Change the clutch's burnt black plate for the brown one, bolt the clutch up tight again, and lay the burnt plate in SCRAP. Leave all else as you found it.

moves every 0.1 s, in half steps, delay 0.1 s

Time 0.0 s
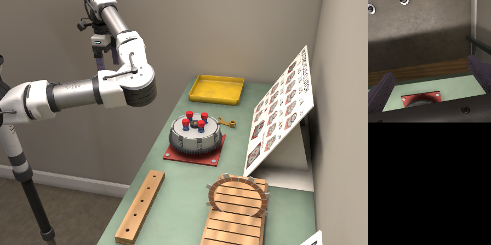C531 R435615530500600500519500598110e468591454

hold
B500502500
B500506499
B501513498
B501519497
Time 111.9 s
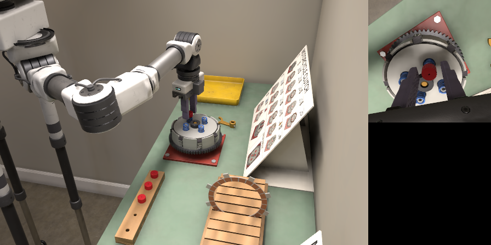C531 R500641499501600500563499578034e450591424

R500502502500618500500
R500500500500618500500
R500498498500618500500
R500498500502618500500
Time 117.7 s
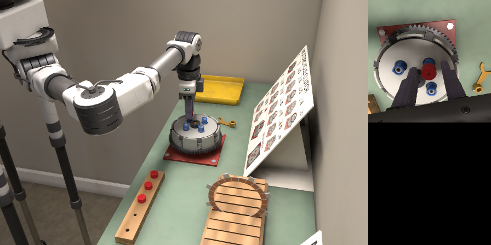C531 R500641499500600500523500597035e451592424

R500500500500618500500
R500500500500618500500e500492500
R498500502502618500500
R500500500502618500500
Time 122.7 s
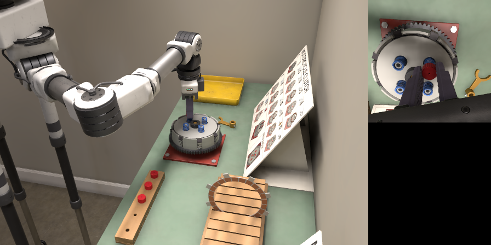C531 R500641499500600500486500599020e451593424

R498500502500418500514e502512502
R498500502500452500500
R498500500500478500500
R498500500500502500500
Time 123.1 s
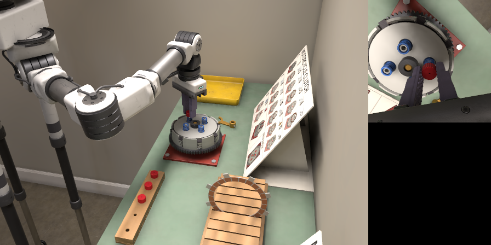C531 R500641499500600500437500578029e451595424

R500500500500550500500
R500500500500594500500
R500500498500614500500
R500500498500618500500
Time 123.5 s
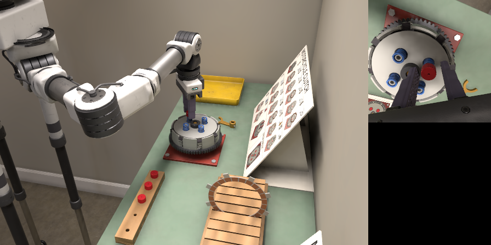C531 R500641499500600500479500598034e451594424

R500500500500618500500e500496500
R500498502502618500500
R500498502502618500500
R500500500500618500500
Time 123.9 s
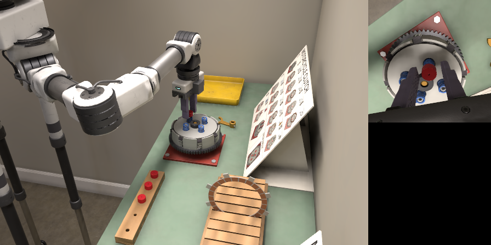C531 R500641499501600501563499578034e450592424

R500502498500618500500
R500502500502618500500
R500500500502618500500
R500498500500618500500
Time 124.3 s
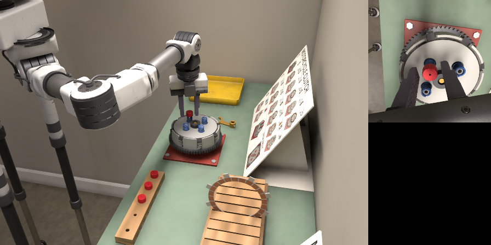C531 R500641499501600500600499499034e450588424

R500500498500618502500e498486500
R502502498500618500500
R502502500500618500500
R500500502502616500500
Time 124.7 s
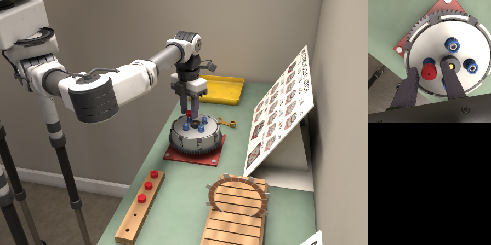C531 R500641499501600500562499422034e449585424

R500498500502616500500e496488499
R498500500500618500500
R498500500500618500500
R500500500500618500500
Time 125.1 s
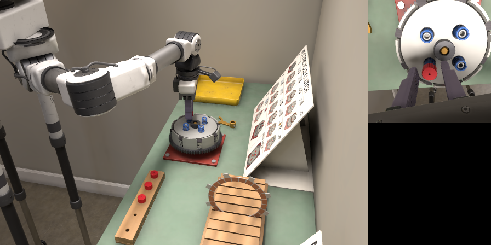C531 R500641499501600500489500401034e449581424

R500500502500618500500
R500498502500618500500
R500498500500618500500e496480503
R500498500502612500466
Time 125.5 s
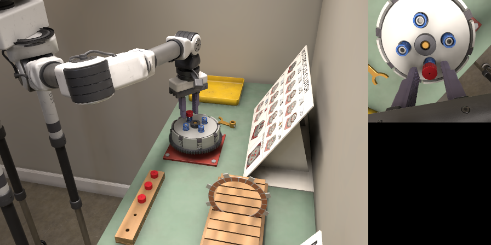C531 R500641499501600499410500456034e448575425

R502500500502582500500
R502500500500548502500
R500500500500522502500
R498500500500506500500
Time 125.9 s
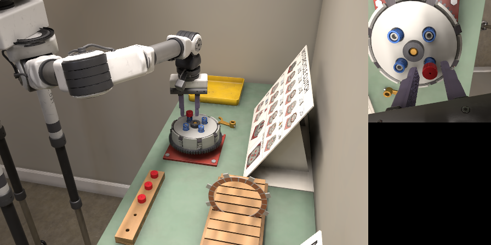C531 R500641499500600500400500507031e448572426

hold
R500500500
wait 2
R500500500500450500500
R500500500500400500500
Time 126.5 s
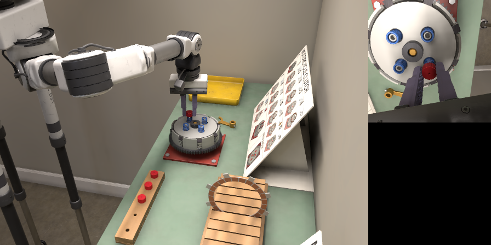C531 R500641499500600500400500508020e448571426

R500500500500384498500
R502500500500382498500
R502500500500382498500
R502500502500382498500e506530497
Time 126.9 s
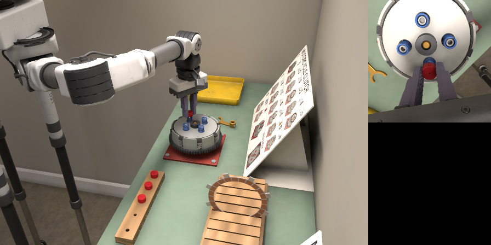C531 R500641499500600500426500433020e448576425

R502500502500382498500
R502500500500382500500
R502500502500382500500
R502500502500382500500
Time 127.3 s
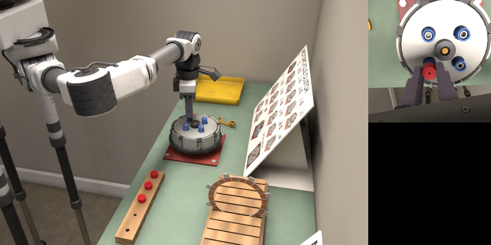C531 R500641499500600500505500400020e449582424

R502500502500382498500
R502500502500382498500
R502500502500382500500
R503500504500382500500e506526501
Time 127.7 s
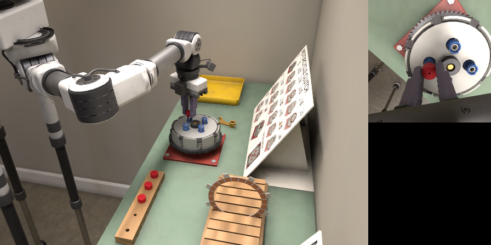C531 R500641499500600500574500433020e449585424

R503500504500382500500
R503500504500382500500
R500500502500382500500
R500500502502382500500
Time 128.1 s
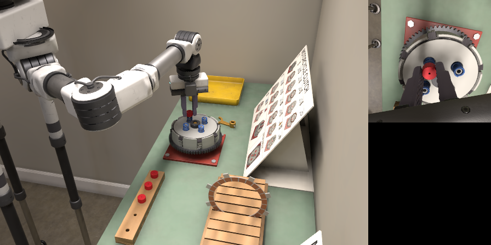C531 R500641499500600500597500526020e450589424

R500500502500382500500
R500500502500382500500
R500500502500382500500
R500500502500382500500
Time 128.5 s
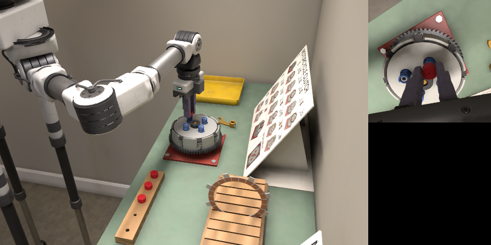C531 R500641499500600500540500592020e451592424

R500502502500382500500e502514502
R500502502500388500514
R500502502500418500500
R500502502500452500500
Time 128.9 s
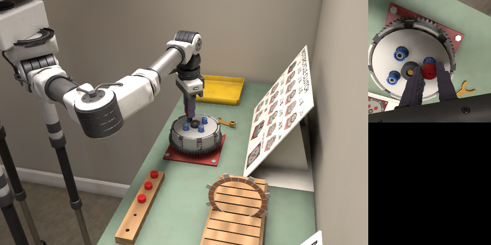C531 R500641499500600500455500590020e451594424

R500502500500478500500
R500500498500502500500
R500500500500550500500
R500500500500594500500e503494504
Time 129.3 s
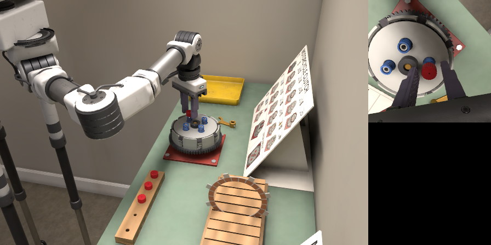C531 R500641499500600500438500579034e451595424

R500500500500614500500
R500500500500618500500
R500500500500618500500
R500500500502618500500
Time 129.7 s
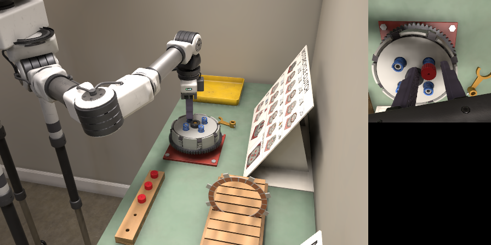C531 R500641499500600500501500600034e451593424

R500502500502618500500e498498498
R500500498500618500500
R500500500500618500500
R500498500502618500500
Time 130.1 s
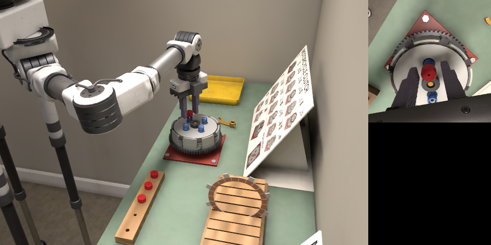C531 R500641499501600500585500553034e450591424

R500498500502618500500
R500498498500618500500
R500500500500618500500
R500500500500618500500
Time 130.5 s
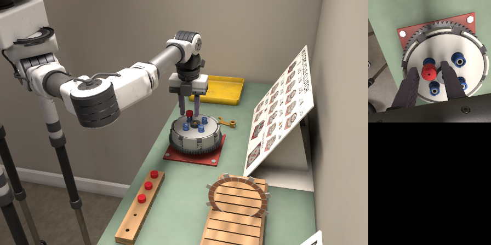C531 R500641499501600500594499466034e450587424

R500500500500618500500
R500500500502618500500e498488502
R500500500502616500500
R500500500500616500500
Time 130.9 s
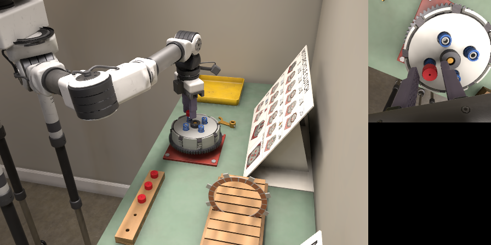C531 R500641499501600500543499410034e449583424

R500500500500618500500
R500500500500618500500
R500498502500618500500e498482502
R500498500500618500500
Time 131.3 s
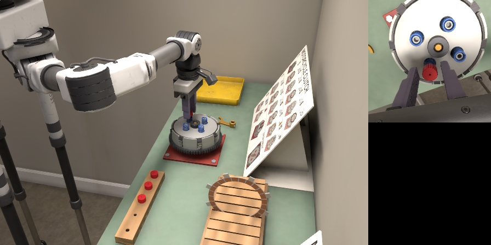C531 R500641499501600500457500410034e449578425

R500500500500618500500
R500500500502612500466
R498500500502582500500
R500500500500548500500
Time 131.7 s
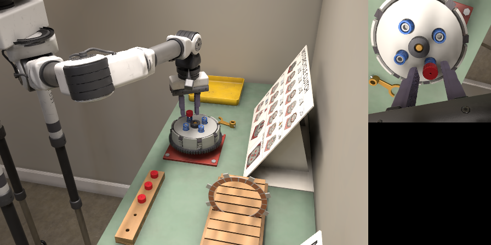C531 R500641499500600500401500486034e448573426

R500500500500520500500
R500500500500506500500
hold
hold
